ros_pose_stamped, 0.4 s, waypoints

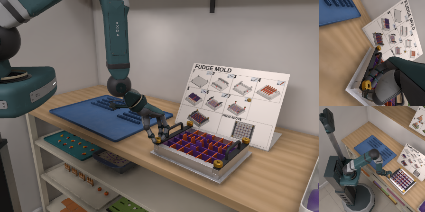R 487 101 915, 20 -25 -95, 80 60 1, 17, tips 15 29 124, 25 62 125, 6 59 125. Base. Camera 437 -696 1309, 6 94 -33, 100 -7 0
pose: {position: {x: 0.4870, y: 0.1011, z: 0.9151}, orientation: {x: 0.441, y: 0.882, z: -0.070, w: 0.149}}
gripper: {position: 0.0167}
thumb: {thumb_x: 0.0150, thumb_y: 0.0286, thumb_z: 0.1239}
index: {index_x: 0.0255, index_y: 0.0621, index_z: 0.1253}
middle: {middle_x: 0.0057, middle_y: 0.0586, middle_z: 0.1249}
base: {forward: 0.0000, left: 0.0000, turn_left: 0.000}

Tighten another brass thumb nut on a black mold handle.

pose: {position: {x: 0.4857, y: 0.1014, z: 0.9146}, orientation: {x: 0.529, y: 0.844, z: -0.046, w: 0.077}}
gripper: {position: 0.0019}
thumb: {thumb_x: 0.0195, thumb_y: 0.0659, thumb_z: 0.1065}
index: {index_x: 0.0201, index_y: 0.0413, index_z: 0.1163}
middle: {middle_x: 0.0048, middle_y: 0.0412, middle_z: 0.1148}
